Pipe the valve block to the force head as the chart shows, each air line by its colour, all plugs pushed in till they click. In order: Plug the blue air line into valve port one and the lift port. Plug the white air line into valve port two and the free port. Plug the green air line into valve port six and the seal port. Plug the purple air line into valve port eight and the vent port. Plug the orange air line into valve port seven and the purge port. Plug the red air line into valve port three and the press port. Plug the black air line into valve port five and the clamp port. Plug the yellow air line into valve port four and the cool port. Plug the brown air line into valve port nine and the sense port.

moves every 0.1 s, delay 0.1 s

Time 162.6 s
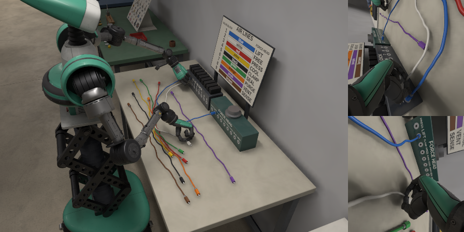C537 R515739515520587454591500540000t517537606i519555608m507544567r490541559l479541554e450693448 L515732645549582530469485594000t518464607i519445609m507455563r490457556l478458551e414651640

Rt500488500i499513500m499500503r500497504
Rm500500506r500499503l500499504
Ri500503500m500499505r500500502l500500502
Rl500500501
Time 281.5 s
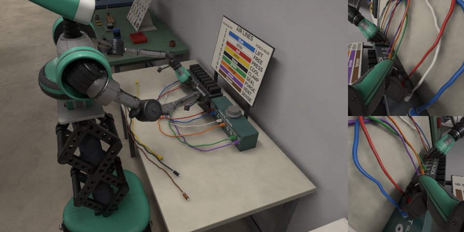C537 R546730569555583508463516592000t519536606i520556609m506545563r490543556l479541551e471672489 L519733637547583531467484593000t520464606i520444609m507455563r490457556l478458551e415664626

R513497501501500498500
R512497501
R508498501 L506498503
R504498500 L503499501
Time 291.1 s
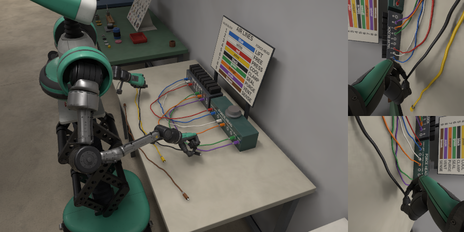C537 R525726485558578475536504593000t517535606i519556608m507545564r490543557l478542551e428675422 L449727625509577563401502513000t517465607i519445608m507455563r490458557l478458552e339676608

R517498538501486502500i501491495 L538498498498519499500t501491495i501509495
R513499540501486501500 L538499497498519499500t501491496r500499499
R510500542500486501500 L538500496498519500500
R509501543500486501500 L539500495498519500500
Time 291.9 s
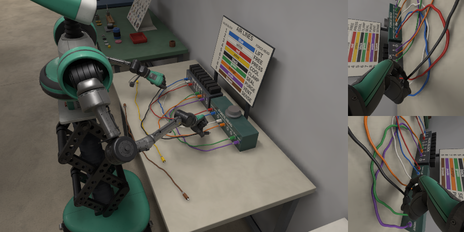C537 R536725520561579497497506600000t517535606i521555609m507545563r490543556l478542551e453677438 L483727621540579547422503562000t517464606i519446608m507455563r490457556l478458551e369668633

R508501542500487501500e521504533 L539501495498519500500
R508501541500487501500e520503534 L540501496498519500500e546485510
R508502537500488502500 L540502496498519500500e546491503
R508503531499490502500 L539503495499518501500
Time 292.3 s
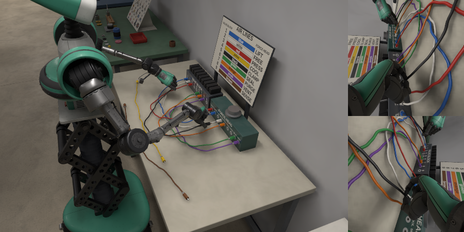C537 R539726536560580506481507598000t517536606i521555609m507545563r490543556l478542551e460678448 L498727620549580535438504578000t517463606i519446608m507455563r490457556l478458551e383663638

R509505525499491503500 L535505495498517502500
R509508519499493504500 L530508494497515503500
R508508513499495504500 L522509495498511503500
R505507508499497503500t501508496i499492495 L514509497499507503500
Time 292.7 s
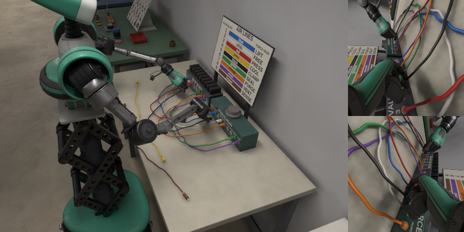C537 R543728547555583512468508594000t517536606i521555609m507545563r490543556l478542551e467677460 L513730617553582520459505591000t517463606i519446608m507455563r490457556l478458551e400665633

R503503504500498502500t501507497i499493496 L506505499499504502500t501493497i502507496
Rt501504498i500495497 Lt501495498i501505497
R500499500500500500500m500500501 Lt501496499i501504498
Rt501505498r500499501l501499501 Lm500500501r500500501l501501501
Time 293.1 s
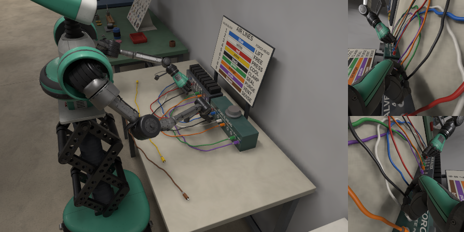C537 R544730549552584513465507593000t517535607i519555609m507545563r490543556l478542551e469676465 L517732616552584514465506594000t518463606i519446608m507455563r490457556l478458551e407667629

Lt500496498
Lm500500502
hold
hold
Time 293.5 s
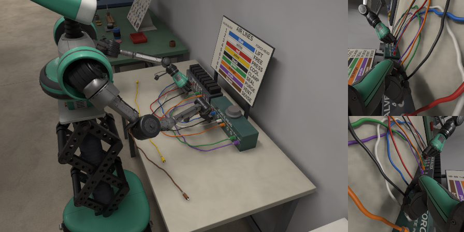C537 R544731549552584513465507593000t517535607i519555609m507545564r490542557l479541552e469676465 L517732616552584514465506593000t517464606i519446609m507455564r490457557l479459552e407667629

R503499501500501501500 L505502502500500501500
R507498504 L510504504500500502500
R510498505500502502500 L513503505500501502500
R510499505 L512503505500501502500
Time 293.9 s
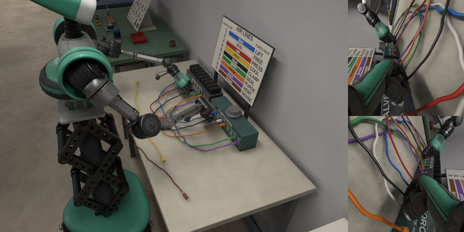C537 R546730550551585513466507594000t517535607i519555609m507545564r490542557l479541552e471675468 L519734617551585514465505594000t517464606i519446609m507455565r490457557l479459552e412667626

R509499504 L510501503
R508499504 L508500502
R508498502 L505498502
R508499502 L505497503i500505497r500500501
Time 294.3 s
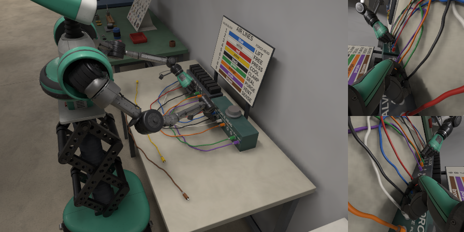C537 R549730552550586512466507594000t517535607i519555608m507545564r490542557l479541552e473673472 L523734619549586513466505594000t518464606i519446609m507455565r490457557l479459552e416666624

Rt501506497i501494497m500500501 L506497504t500494498i500506497m500500499r499500500
Rt500507497m499500500l500501500 L507498504t501493497i501507496l500500499
Rt500508496i501493496m500500499r500501499l500501499 Lt501492497r500500499
Rt500509496i501492496 L505497502t501492496i502508495m500500499l500499499
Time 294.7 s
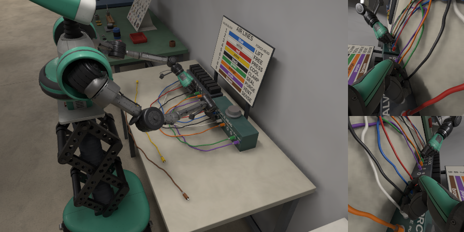C537 R550730552550586512466507594000t518535607i519555608m506545564r490542557l478541552e473673473 L523734619549586513466505594000t518464606i519446609m507455564r490457557l478459552e418666623

Rt500509495i501491495 Lt500491496i501509495r500499499
Rt500510495
hold
hold
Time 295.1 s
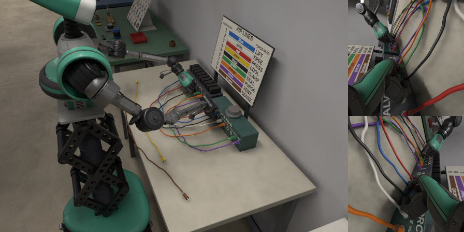C537 R550730552550586512466507594000t518535607i519555608m507545563r490543556l478542551e473673473 L524734619549586513466505594000t518464606i519446609m507455563r490457556l478458551e418666623

R505500500500500499500 L506498502500499499500
R508499500500500498500 L507497503501499498500
R511499501501501497500 L509496505501500497500
R513499501501501497500 L512495506501500496500
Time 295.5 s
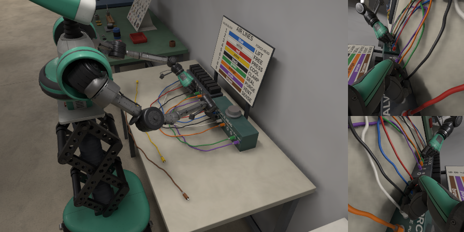C537 R551730552552585512466507594000t518535607i519555608m507545563r490543556l478542551e473672474 L524734620550585514466505594000t518464606i519446609m507455563r490457556l478458551e417666623

R515499501501500497500 L513495506501499496500
R514499502 L513496506
R513498501501501498500
L509498504
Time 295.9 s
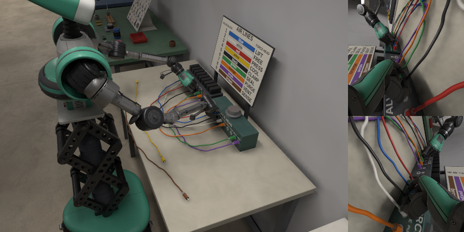C537 R552729553553584513466507594000t519535607i519556608m507545563r490543556l478542551e473672475 L525733620553583515466505594000t519463605i519445609m507455563r490457556l478458551e418666622

R509499500 L506498503
R505499499 L502499501
R501500498 L499500499
R498501498 L497500497
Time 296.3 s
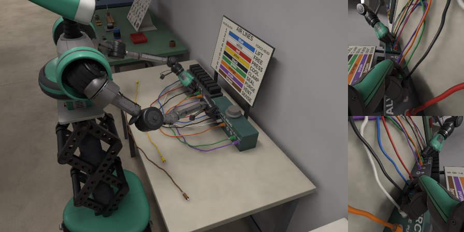C537 R552729553554583514466507594000t519535607i519556608m507545563r490543556l478542551e472673473 L525733620554583515466505594000t519463606i518445609m507455563r490457556l478458551e416667623

R498501498 L497500498
Lt500492497i502509495
Rt500507496i501493496r500500499 Lt500495498i501506496
Rt500506497i501493497 Lt500496498
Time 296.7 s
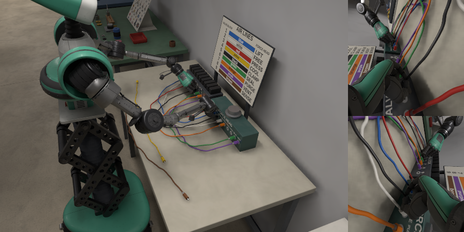C537 R552730553555583513467507594000t518535607i518556609m507545563r490543556l478542551e472674472 L525733620554583515465505594000t518463606i519445609m507455563r490457556l478458551e415667624

Rt500507496i501493496 Lt500495498m500500501r500501501l500501501
Rt501508496i502492496 Li501507496
Rt501509495i502491495 Li501506497
Rt501510495i502490494 Lt501494497i502506496r500500499
Rt501509495 Lm500500499l500500499
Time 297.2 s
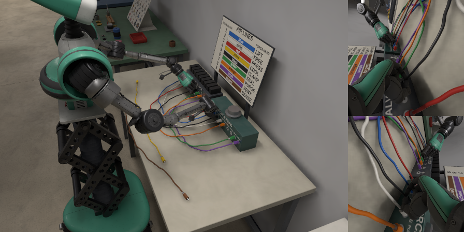C537 R551730553555583513467507594000t517535607i519556609m507545563r490543556l478542551e472674472 L524733620554583515465505594000t517464607i519446609m507455564r490458557l478459552e415667624

R499499499t501506496i501495496m500500502r500499502l500499501 Lt501497498i501503497m500500502r500500501l501500501
R500498499t501499500i500503498m500498507r500498506l501499503 Lt500503499i499495498m500500506r500503504l501500503
R500497499t501494500i499509499m500499507l501498507 L499498499t500507500i499490499r500501505l501502507
R499496500t501492501i499509499m500500506l500499505 L499497499t500508501i499490499m499500506r500501504
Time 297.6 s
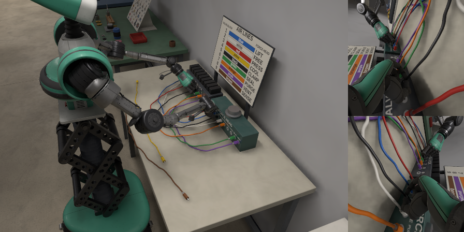C537 R552730552554583513467507594000t517535607i519557608m507543567r490541559l479541553e472674472 L524733619553583515465505594000t518465606i519443608m507456568r490459559l478459554e415667624

R496491500500501500500t500494501i499508500m499500505r500500502l500499502 L498493500i498492500m499501505r500500503
R492487498501502500500t500498499i499505500m499500504r500500502l500500502 L495489498501499500500t500502500i498495500m500501504l500500502
R481485491503507501500i500502500 L484485496503495499500r500500502e475491522
R469486484505512501500i500499500r500500502 L472484493505491498500i500501501m500500501r500500502
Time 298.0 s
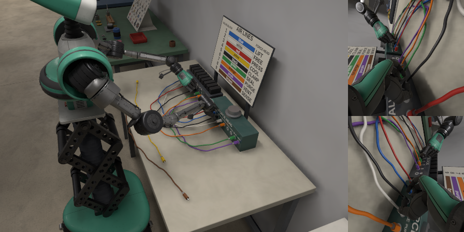C537 R549726552555583513469506595011t518529607i517566607m506543573r490541563l478540557e470675465 L523730619553583517464504593011t518471606i517434607m506457574r490460563l478461559e410665629

R464491478504516500500r500500502l500500501 L461488497505487497500i500502500r500500502
R465496474502518500500 L457494504503484497500r500500502
R469500473501519499500r500500502 L458498513501482497500
R472503473500520499500l501499501 L460501517501482498500
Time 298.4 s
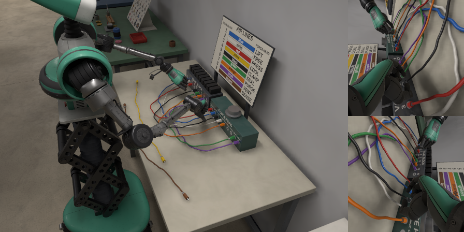C537 R535723542556583504492500600011t518529606i518566607m506543574r490541565l478540559e457681449 L507725620551579534446499584011t518471606i517435608m506457574r490460565l478461559e391660639

R473505473500520499500 L460502520501482498500
R473504472499520498500e459515488 L460502521501482498500
R472504472499520498500e456515492 L460502522501481498500
R472504472499520498500e456513495 L460503522502481499500
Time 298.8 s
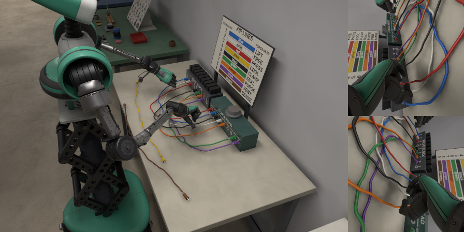C537 R523724530556582489520500598011t518529606i518565607m506543574r490541566l479539560e441686443 L490726629544577547426500568011t518471606i517435608m506457574r490460566l478461559e373661639

R472504472498520499500e456510497 L460503523502481499500
R473504472498520499500e456508500 L460503523503480499500
R473504472498520499500e455505502 L460504523503480500500
R472504471498520499500 L459504523503480500500
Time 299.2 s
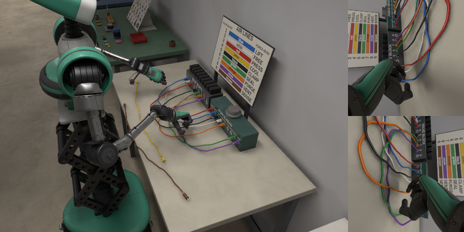C537 R512726517552581473546499589011t518529606i518565607m506543574r490541566l479539560e422689441 L472727638531575559411501546011t518471606i517435608m506457574r490460566l478461559e357661635

R472504471498520499500 L459504523502480500500
R472505472498520499500 L459505523501480500500
R471505472498520500500 L459505523500481501500
R472505472499520501500 L460506523497481502500
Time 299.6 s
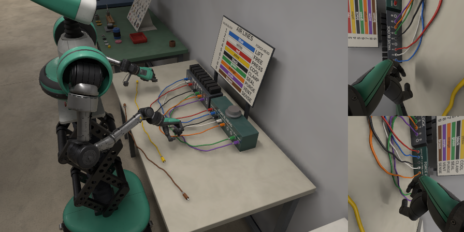C537 R500727505543580459569499572011t518529606i518565607m506543574r490541566l479539560e405688443 L455728647515574566402501521011t518471606i517435608m506457574r490460566l478461559e345659630

R472505472501520502500 L462507521494482502500
R473505473503519503500 L465508520491483502500
R474504475504518503500 L469508517489485501500
R477504478504516503500 L474507515489487500500
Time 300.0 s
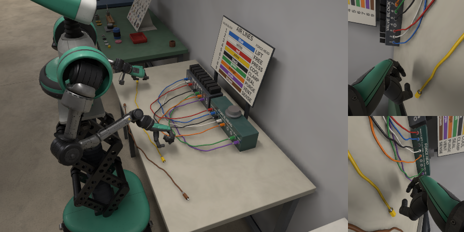C537 R488729493528583453586499551011t518529606i518565607m506543574r490541566l479539560e391684444 L439731655499580560400500497011t518471606i517435608m506457574r490460566l478461559e338655627

R483503482503513503500 L480505511492491500500
R488502488502509502500 L486503508495494500500
R494501494 L493502504497497500500
hold
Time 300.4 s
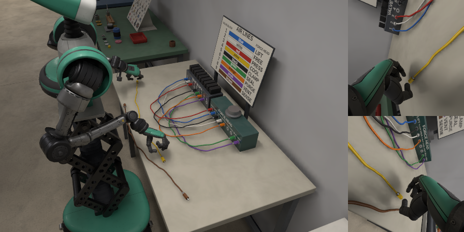C537 R481730486518586453593500536011t518529606i518565607m506543574r490541566l479539560e384681445 L431733658493586550401500485011t518471606i517435608m506457574r490460566l478461559e335653626

R500500500500500500500
hold
R500500500
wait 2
R502504500497499499500t500501500i500498500 L502502500503501501500
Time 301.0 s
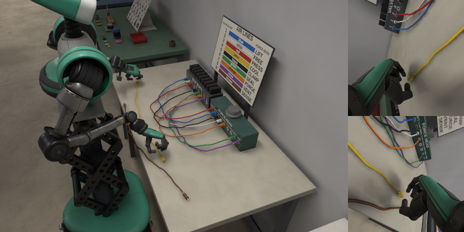C537 R481730486518586453593500535011t518529606i518565607m506543574r490541566l479539560e384681445 L431733658493587549401500485011t518471606i517435608m506457574r490460566l478461559e335653626

R505507501494498498500t500502500r500500499l500500499 L504505500507502501500t500498499i500502499r500500499
R507510502491496496500t500501500i500499500r500499500l500501500 L507508500510503501500t500499500i500501500r500500501
R508513502489495495500t500503499i500498499r500500499l500500499 L508510499512504501500t500498499i500502499r500500499
R506515502490496496500t499500500i500499500r499500500l500500501 L507512499511504501500t500496499i501505499m500500497r500500497l501500498
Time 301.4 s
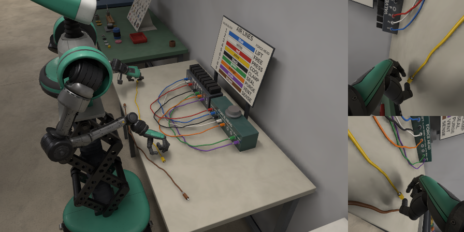C537 R484734486524579444592500540009t518531606i518564607m506543574r490540566l479539559e387684447 L434736659493579561401500489009t518470606i518436607m506457574r490460566l478461559e337660623

R504515501493498497500 L505513499508503501500t500500501i500500501m500500501r500500501l501500500
R502515501496499498500t500499501 L503514500i500499501m500500501r500500501
R501513500 L501513500502501500500
R500508500r501500500 L500508499l500500501
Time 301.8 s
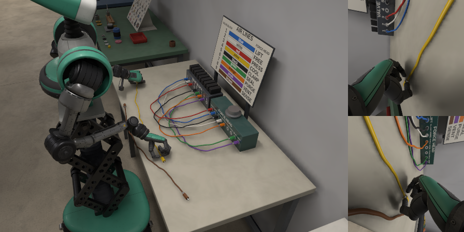C537 R485740487528574439591500542008t517530606i518564608m506543574r489540566l479539560e388685449 L435741659494574567400499492008t518470607i518436608m506457574r490460566l479461559e339666619

hold
Rt500499500
Ri500500501l500500499
Lt501501500
Rt501499501
Ri500501501
hold
Rt500502501i500498501 Lt501498501i500502501
R499502500500499501500t500505500i500496500 L499501500t500496500i500505500
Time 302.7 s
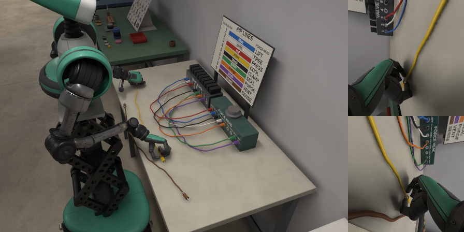C537 R485740487528574439591499541009t517530606i518564607m506543574r491540566l479539559e388685449 L435742659495574567400500492009t517470606i518436608m506457574r490460566l479461560e339666619

R500501500
Ri501495500 Lt500496500i501505500
Ri501495500 L499501500i500505500
Rt500501500
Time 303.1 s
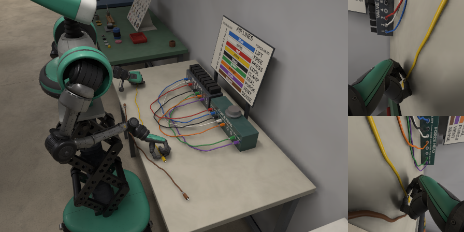C537 R486740487528574440591500542003t517534606i518561608m506543574r491540566l479539559e389685448 L435741659495574567400500492002t517466606i518441608m506457574r490460566l479461560e338666619

Rt500499499i500498499 Lt500498500i500505500
Rt501502498i501496498m500500498r500500498l500500498 Lt500498500i500505500
Rt501506497i501494497m501500497r500500497l501500497 Lt500501499i500501499
Rt501507497i501493497 Lt501497497i501505497m500500498r500500498l500500498
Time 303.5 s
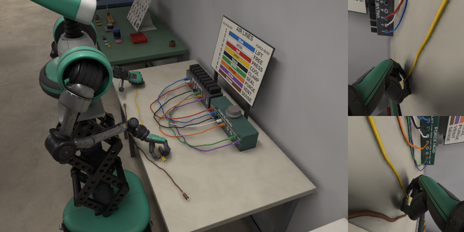C537 R485741487528574440591500542000t518536605i519557606m506543572r491540564l479539558e389685448 L435741659495574567400500492000t517465607i518444608m506457574r490460566l479461560e338666619

Rm500500497r500500497l501501497 Lt501493496i501508496m500500497r500500497
Rt501507497m500500497r499500497 Lt501492496i502509496m500500497l501500497
R500499500i501493497m500500497l500500498 L499499500m500500497r500500497
R502490502m500500497r500500497l500500498 L500492498m500500497r500500497l501499497
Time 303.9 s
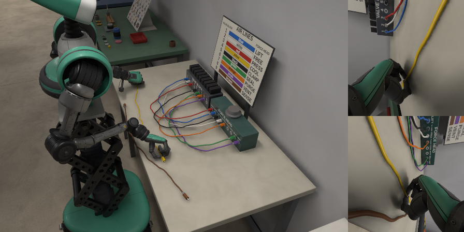C537 R485740487528574439591500542000t518536606i519557607m507543568r490540561l479540555e389685448 L435741659495574567400500492000t517465606i519444608m506457571r490460563l479461557e338666619

R506481504500499500500t501506498i501494498m500500497l500500498 L503483496t501491496m500500497
R517477505501495500500t500503499i500496499m500500497r500501497l500501498 L512477494500503501500t501494498i500506497m500500497r500500497l500500498
R528478504502489500500t500502499i500497499e522504486 L523478491499507501500t501496499i500504498m500500497l500500498
R536483503502485501500m500501499l500501499e531503478 L536482489499512501500m500500497r500499497l500500498
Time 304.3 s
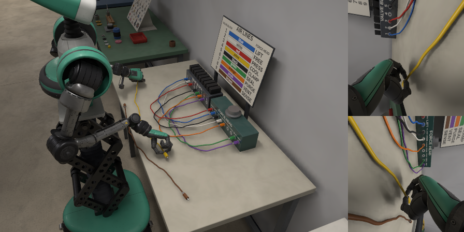C537 R492732489533575443587499549000t518536606i518557608m507543565r490541558l479540552e393686446 L440733656497574567400499497000t517465606i519445608m506457567r490460559l479460554e340662624

R540488501502482501500t501503498i501497498m500501499r500502499 L544487488498514501500m500499498
R541489502503481501500t501504498i501496498l500501499 L547489488498516501500t500495498i500505497l500499499
R539491503503481501500t500505497i501495497m500501499 L547490487498516501500t500494497i500506497m500499499r499499499l500499499
R536492506503481501500t500506497r499501499 L545491487498517501500m500499498
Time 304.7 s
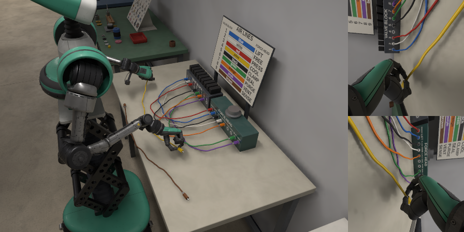C537 R509727491545577455571499570000t518536606i519556607m507545564r490543557l478541551e409685436 L460729651509576565402497518000t517465607i519445608m506456565r490459557l479459552e352661633

R534494508502481501500t500507497i501494497 L542493486497517500500t501492496i502507496r499499499l500499499
R531495511502481501500t501508496i502492496m500500499 L539494486498518500500i502508495r500499499
R529497514502481501500 L536496486498518501500t501491495i502509494
R527499516503481501500i501492496 L532497486498518501500r500499499
